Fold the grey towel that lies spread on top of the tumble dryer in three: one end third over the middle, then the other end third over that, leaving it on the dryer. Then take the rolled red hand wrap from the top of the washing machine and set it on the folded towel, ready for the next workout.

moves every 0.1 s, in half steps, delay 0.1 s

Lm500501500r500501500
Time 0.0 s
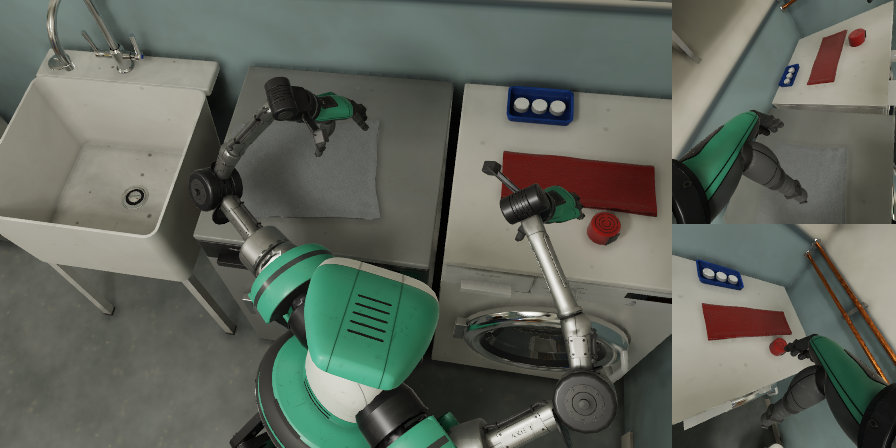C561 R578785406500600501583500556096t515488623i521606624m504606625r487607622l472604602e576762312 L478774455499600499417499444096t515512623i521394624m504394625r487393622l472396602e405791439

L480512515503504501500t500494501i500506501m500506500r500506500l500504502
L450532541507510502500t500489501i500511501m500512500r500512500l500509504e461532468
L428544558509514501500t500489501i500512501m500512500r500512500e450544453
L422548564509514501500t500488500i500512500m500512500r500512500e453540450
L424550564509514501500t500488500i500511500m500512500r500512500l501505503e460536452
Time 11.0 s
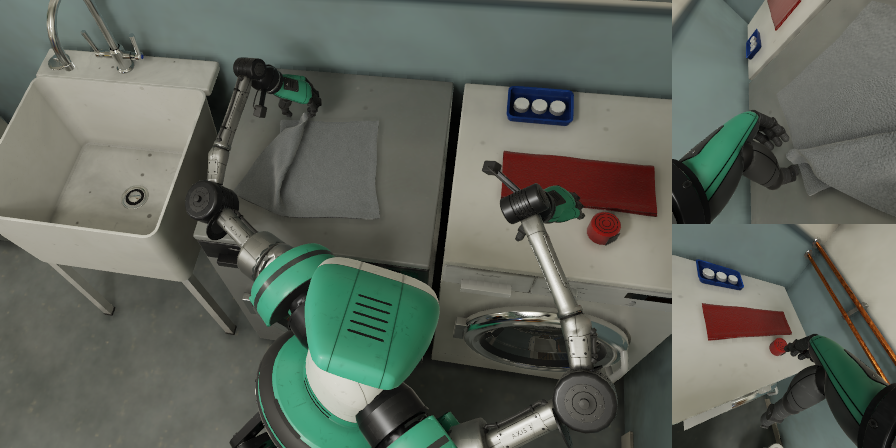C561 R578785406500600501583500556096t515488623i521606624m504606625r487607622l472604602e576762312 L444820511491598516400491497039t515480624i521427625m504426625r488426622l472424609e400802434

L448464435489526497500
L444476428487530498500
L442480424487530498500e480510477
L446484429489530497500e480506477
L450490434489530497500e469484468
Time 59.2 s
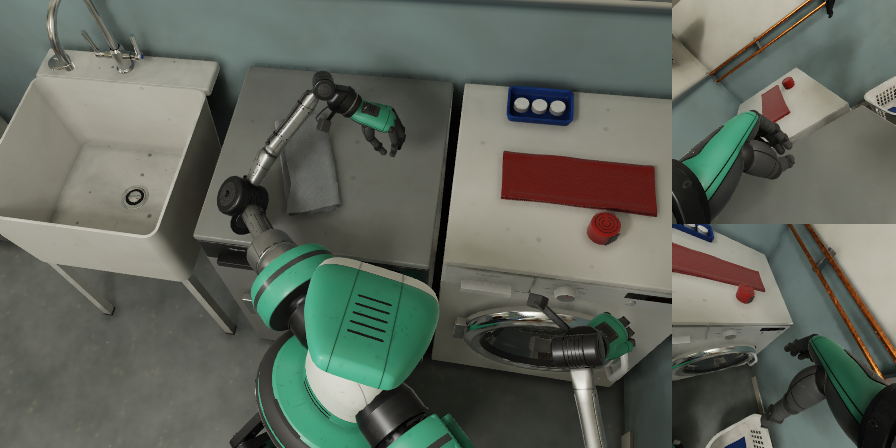C561 R590790343500600500583500556096t515488623i521606624m504606625r487607622l472604602e574780252 L506806467518597483405521522007t515464625i521442626m504442625r487441622l472439610e418809445

L542472474511502503500e516462516
L535474478509498503500e510460512
L528474483509496503500e504460507
L519478488509494503500e501464504
L512480492509492501500e498468501
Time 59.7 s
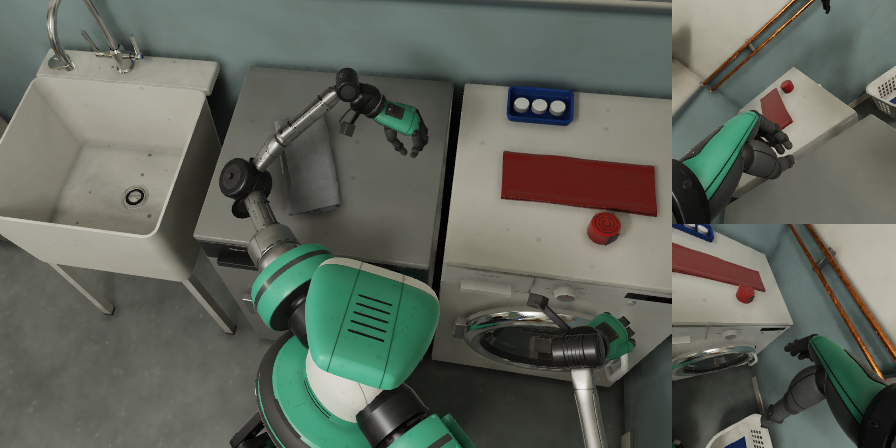C561 R590790343500600500583500556096t515488623i521606624m504606625r487607622l472604602e574780252 L515799462514599492404515523007t515464625i521442626m504442625r487441622l472439610e420798448

L506484498509490501500e486466496
L499486504506488500500e481466493
L494490506504488501500e480474490
L490492509504488501500e479476488
L488492510504486499500e477476488
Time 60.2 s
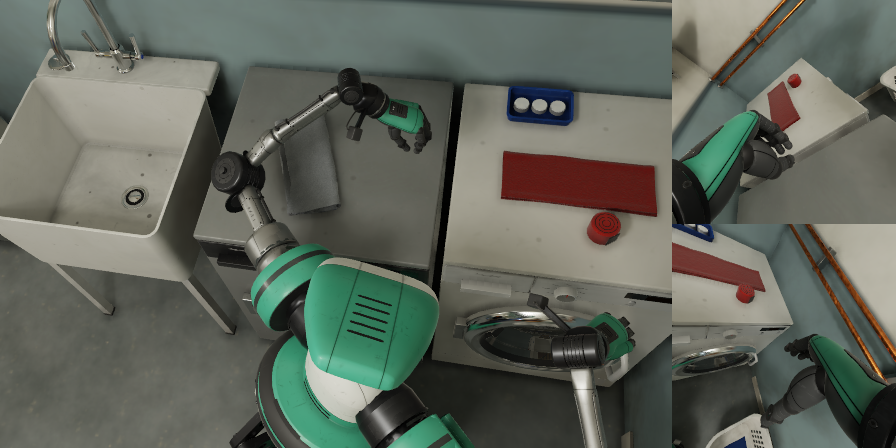C561 R590790343500600500583500556096t515488623i521606624m504606625r487607622l472604602e574780252 L516796462512599500402512515007t515464625i521442626m504442625r487441622l472439610e416790446

Re505506503 L487496511501486497500e477484486
Re499494498 L485496513499486498500e477490488
L483494514499488496500e480492490
L483496512499488496500e479494488
L484504509499490498500e482500489
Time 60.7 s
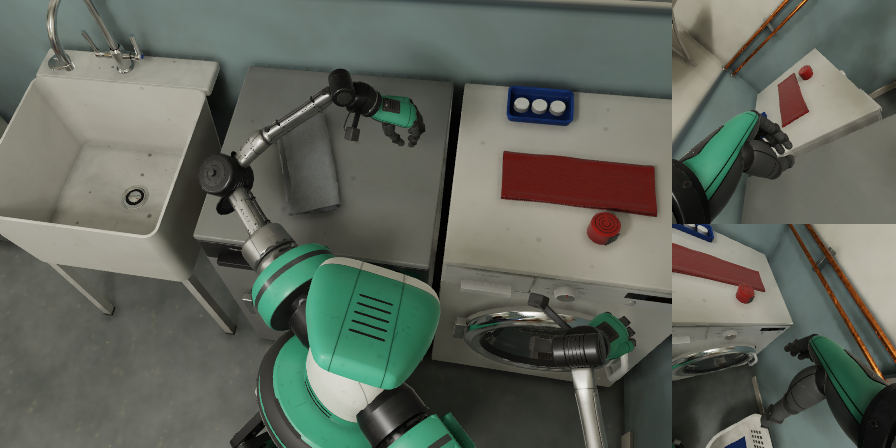C561 R590790343500600500583500556096t515488623i521606624m504606625r487607622l472604602e574779252 L512795466514599502401514502007t515464625i521442626m504442625r487441622l472439610e410787442

L488502510499492498500e484502490
L490502507497492497500e487502492
L490500507497492497500e489504493
L491500505
L495500504499496498500
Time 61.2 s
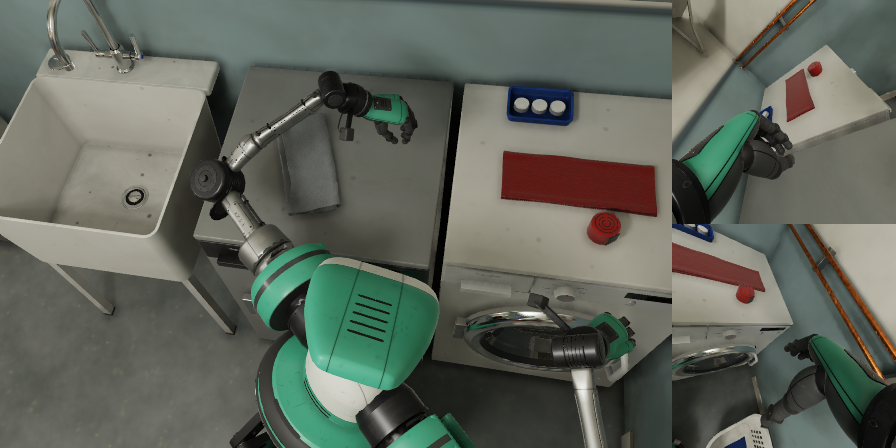C561 R590790343500600500583500556096t515488623i521606624m504606625r487607622l472604602e574779252 L509795468517599501402517494007t515464625i521442626m504442625r487441622l472439610e407788440

L496500501
L498500501
hold
hold
L541500485
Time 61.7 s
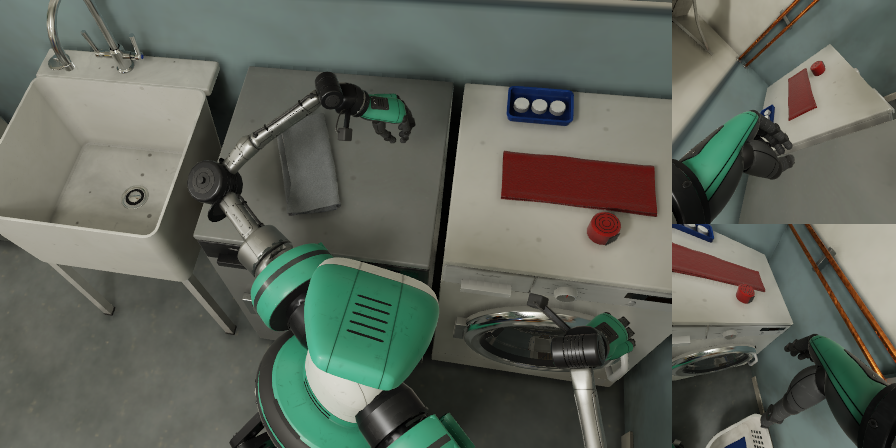C561 R590790343500600500583500556096t515488623i521606624m504606625r487607622l472604602e574779252 L508795469517598501402518493007t515464625i521442626m504442625r487441622l472439610e406788439

L583500470t500506500i500495500m500494500r500494500l500495500
L602500464t500512500i500489500m500489500r500491500l500492500
L602498464t500516500i500484500m500486500r500486500l499486500
L599498462t500518500i500483500m500485500r500484500l499484500
L599498462499500498500t500518500i500483500m500484500r501487500l499481500e596508531
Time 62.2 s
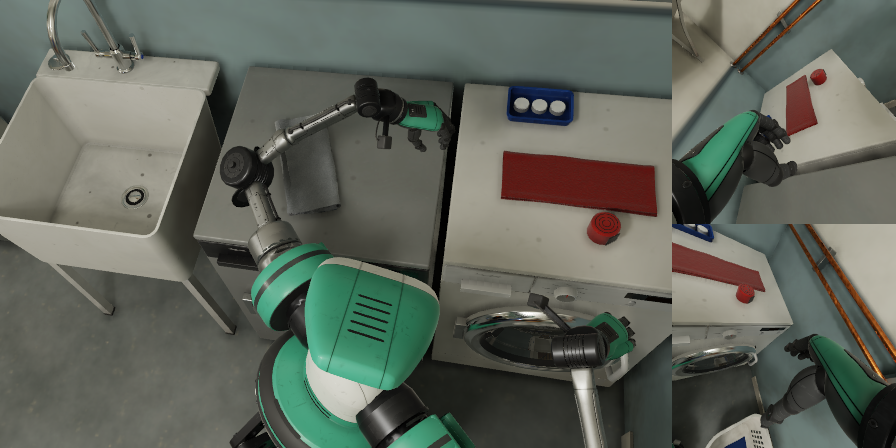C561 R590790343500600500583500556096t515488623i521606624m504606625r487607622l472604602e574779252 L533795460517599501402517493039t515480625i521425626m504427626r487426622l471424610e428792451

L599498462t500518500i500483500m500482500r500482500l500482498
L599498462t500518500i500483500m500481500r500483500l501484495
L600500464t500517500i500486500m500481500r500483499l501487494
L600500464t500515498i500486498m500485499r500487500l501490495
L599498462l500491495
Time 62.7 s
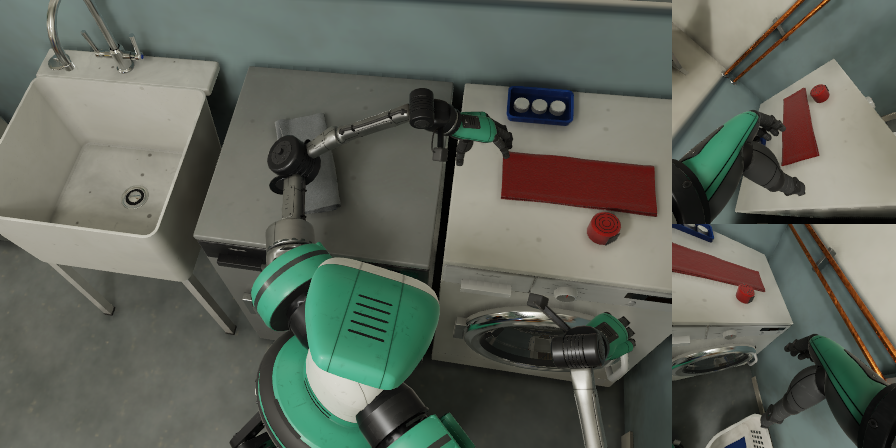C561 R590790343500600500583500556096t515488623i521606624m504606625r487607622l472604602e574779252 L560795450517599501402517493095t515508624i521399626m504398626r488400622l472401605e454792455

L599500462m500496500r500493500
L600500464e590486480
L600500464
L600498464499500498500
L600504464
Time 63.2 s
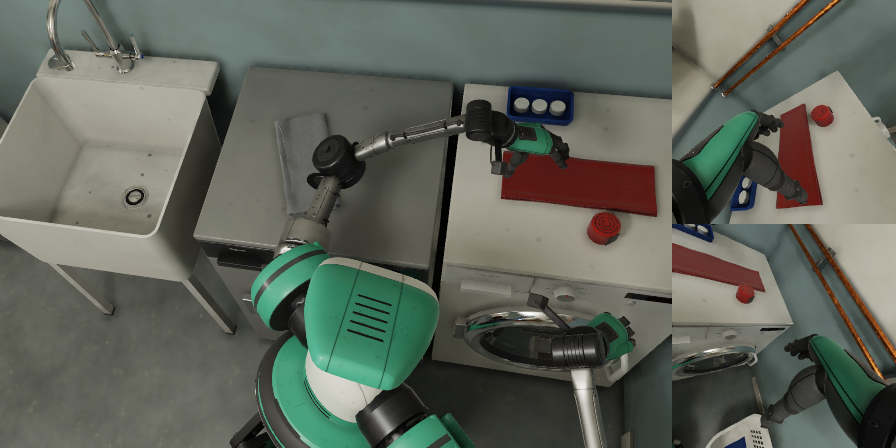C561 R590790343500600500583500556096t515488623i521606624m504606625r487607622l472604602e574779252 L587795441517599501402517493096t515512623i521395624m504394626r487394622l473399604e480789449

L598512465
L598518465
L594530466
L590540467
L585552471
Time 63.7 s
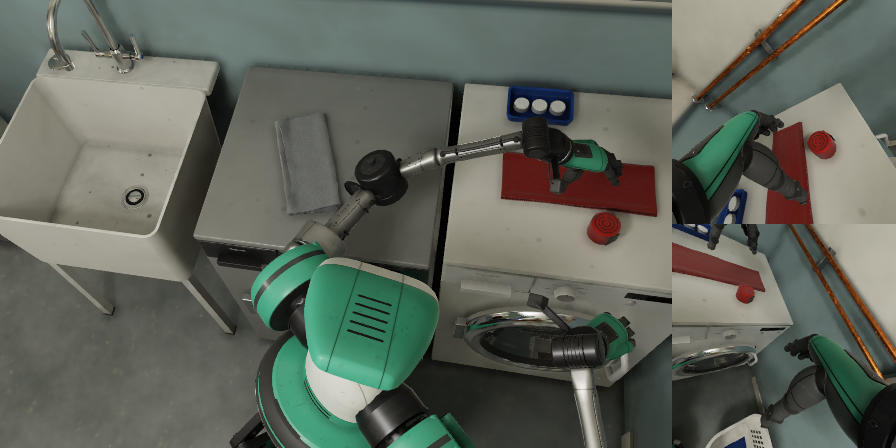C561 R590790343500600500583500556096t515488623i521606624m504606625r487607622l472604602e574779252 L613802431517599501402517493096t515512623i521395624m504394626r487394622l473399604e502788434

L581560472500498500500
L572562475
L564558478
L550544484
L525522492501500497500
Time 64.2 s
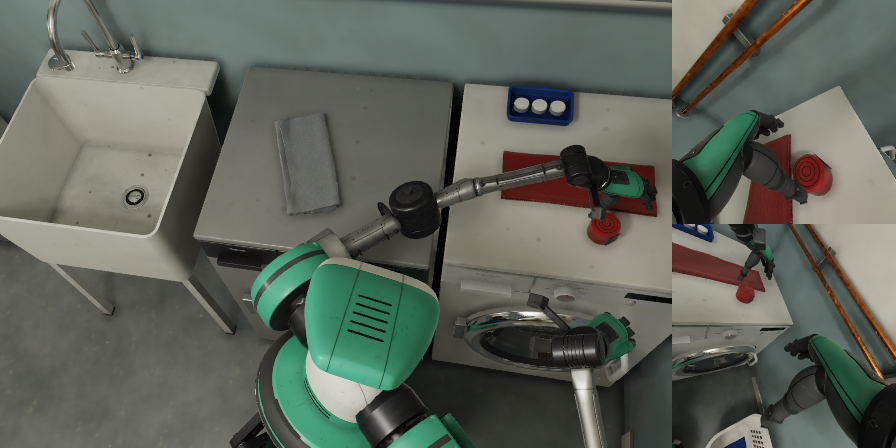C561 R590790343500600500583500556096t515488623i521606624m504606625r487607622l472604602e574779252 L631816425516599500402516493096t515512623i521395624m504394626r487394622l473399604e517787412

hold
hold
hold
hold
L483520507t500498501i500506501m500502500r500502500l499503502e474520552
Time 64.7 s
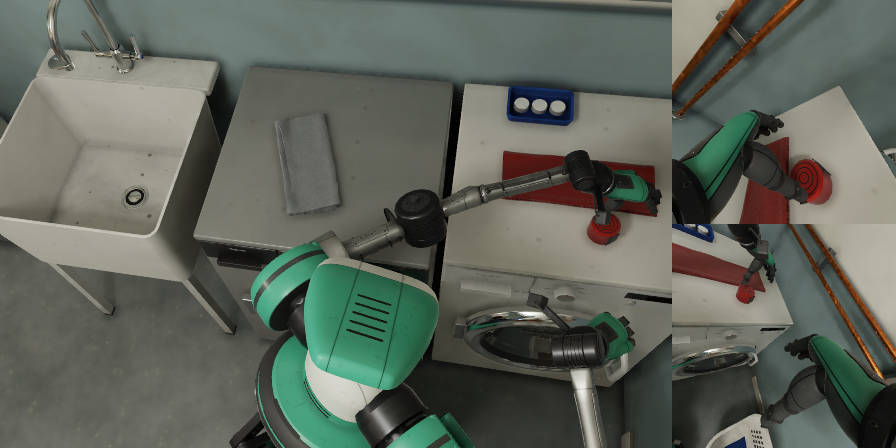C561 R590790343500600500583500556096t515488623i521606624m504606625r487607622l472604602e574779252 L632817425517599501402517493096t515512623i521395624m504394626r487394622l473399604e518787411

L466542513t500495501i500508501m500505500r500505500l499505503
L466558513i500507501
L481552506t500493501i500505500m500504500r500504500l500504502
L492552500i500505500m500504500r500505500
L497550499500500500500i500504500m500504500l500503501
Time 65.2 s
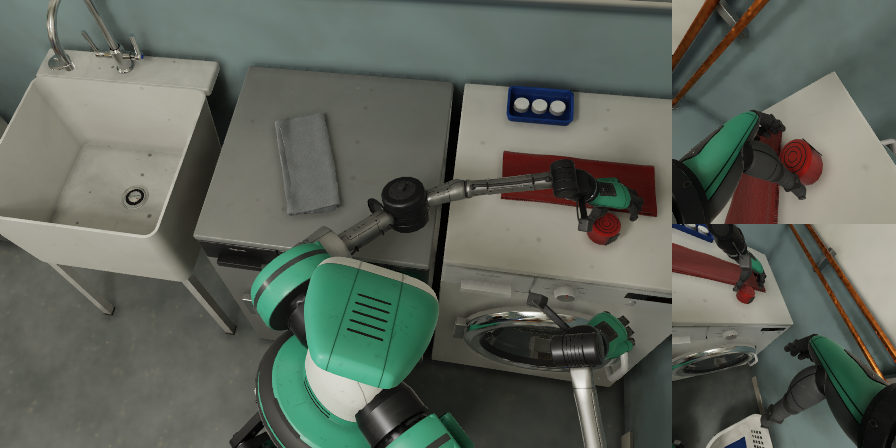C561 R590790343500600500583500556096t515488623i521606624m504606625r487607622l472604602e574779252 L626830427517599501402517493087t515505624i521406626m504400626r488400622l472405607e510797425

L500532500i500504500m500504500r500505500l500504502
Lt500505499i500505500m500505500r500505500
L498500501m500505500r500505500l500507501
Li500504500m500505500r500505500l501507501
Li500505500m500505500r500505500l500506500
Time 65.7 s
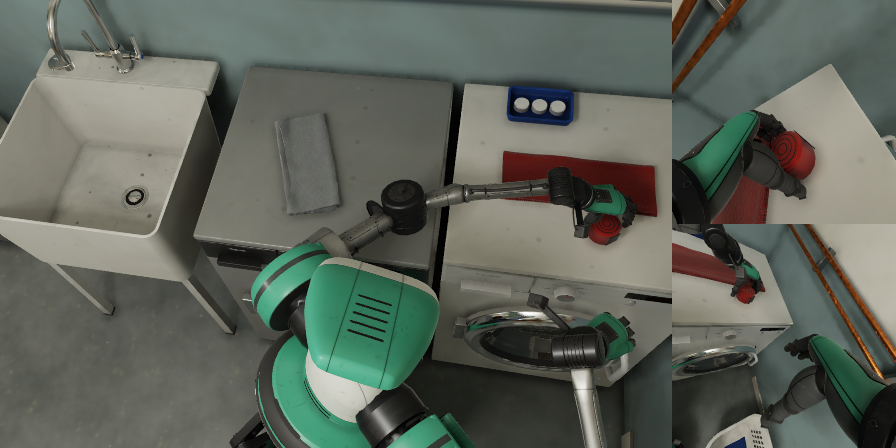C561 R590790343500600500583500556096t515488623i521606624m504606625r487607622l472604602e574779252 L626834427517599501402517493084t515508624i521412625m504407625r488408622l472414609e510799425

Lm500505500r500505500l500505500
Li500505500m500505500r500505500l500505500
Li500505500m500505500r500505500l500505500
Li500505500m500505500r500505500l500505500
Li500505500m500505500r500505500l500505500
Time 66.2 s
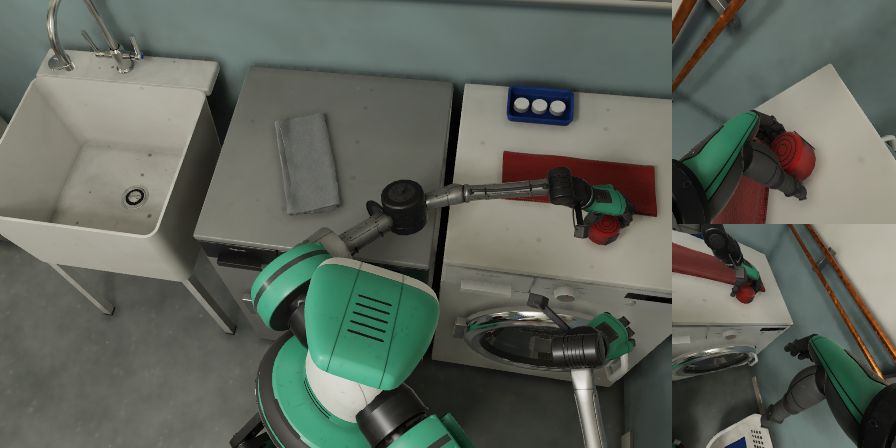C561 R590790343500600500583500556096t515488623i521606624m504606625r487607622l472604602e574779252 L626834427517599501402517493076t515509624i521420626m504415626r488416622l472422609e510799425

Li500505500m500505500r500505500l500505500
Li500505500m500505500r500505500l500505500
Li500505500m500505500r500505500l500505500
Li500502500m500505500r500505500l500505500
Li500500499m500505500r500505500l500505500
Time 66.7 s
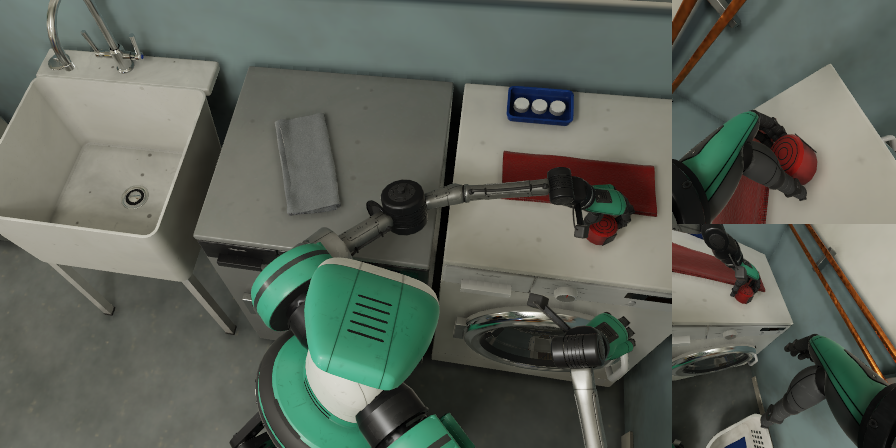C561 R590790343500600500583500556096t515488623i521606624m504606625r487607622l472604602e574779252 L626834427517599501402517493070t515509624i521425626m504423626r488424622l472430609e510799425

Lm500505500r500505500l500505500
L500496500m500505500r500505500l500505500
L494466502i500499500m500505499r500505500l500505500
L485430505t500496501i500500501m500501499r500502500l500497500
L464420511t500484503i500506500m500503499l500493500e472466536
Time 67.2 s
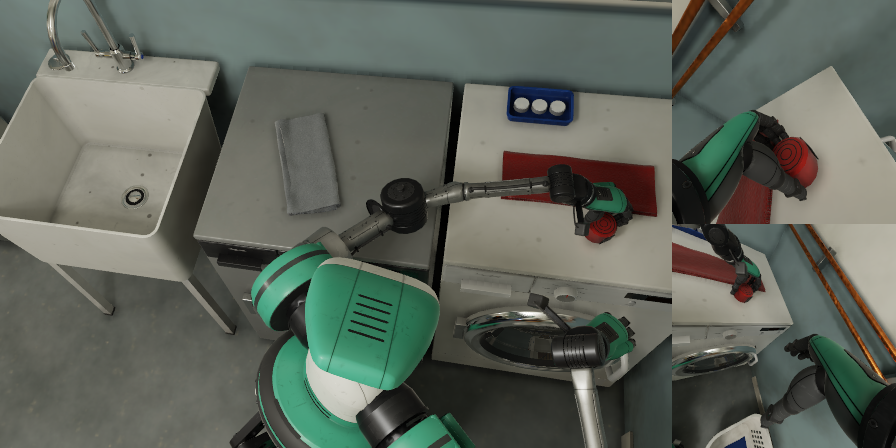C561 R591790343500600500583500556096t515488623i521606624m504606625r487607622l472604602e574779252 L625827427517599501402517493066t515508624i521424625m504430625r488432622l472437609e509796427

L445430519t500473503i499513498m500505499
L423454528t500502499i500501500m500500501r500502500l500503500
L406474534t500508498i500502501m500503501r500505500
L397490539t500510497i500501501m500504500r500505500l500506500
L396496537i500504500m500505500r500505500l500506500
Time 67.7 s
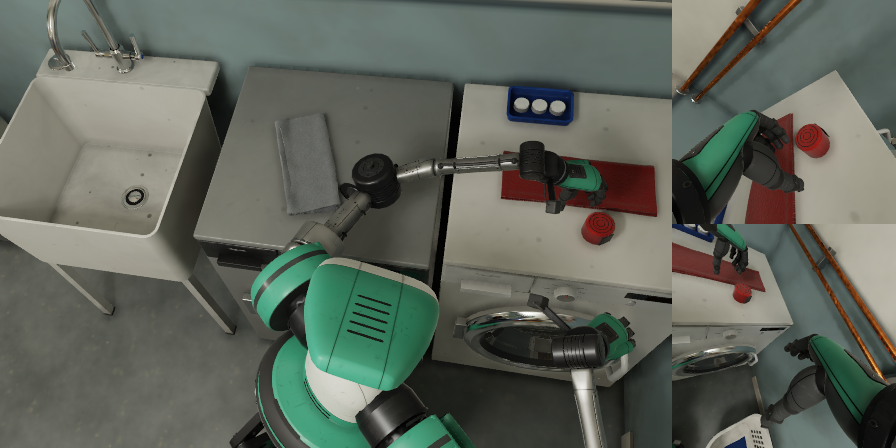C561 R590790343500600500583500556096t515488623i521606624m504606625r487607622l472604602e574779252 L604816434518598501402518493053t515501625i521432625m504434625r488435622l472436609e490795443

L396500537t500498499i500505500m500505500r500505500l500506500e403508552
L396500537501500502500t500495500i500505500m500504500r500505500l501506500e396504543
L394502537t500493500i500505500m500505500r500505500l501506500e398504534
L394500537t500493500i500505500m500505500r500505500l500505500e399504526
L396502537t500492500i500505500m500505500r500505500e397502518
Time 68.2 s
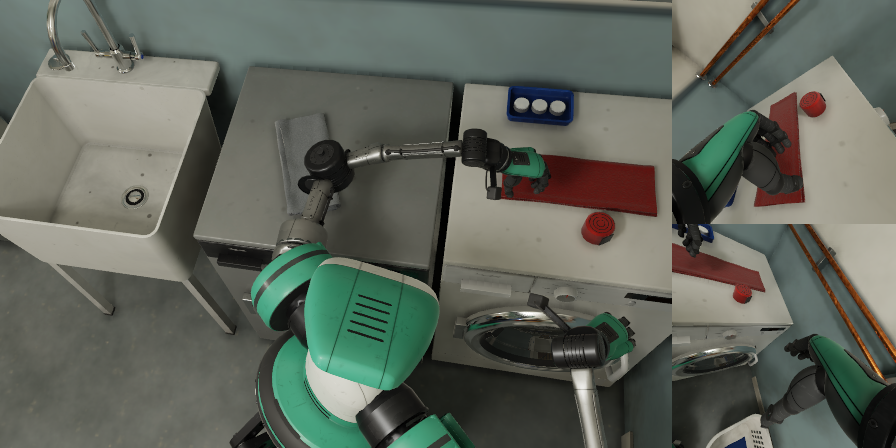C561 R590790343500600500583500556096t515488623i521606624m504606625r487607622l472604602e574779252 L576816444518598502402518492038t515494624i521439625m504442625r488443622l472445609e463797454

L396500537t500490500i500505500m500505500r500505500
L396500535t500489500i500506500m500505500r500504500
L396500535t500489500i500506500m500505500
L396502537t500490500i500506500
L394502537t500491500
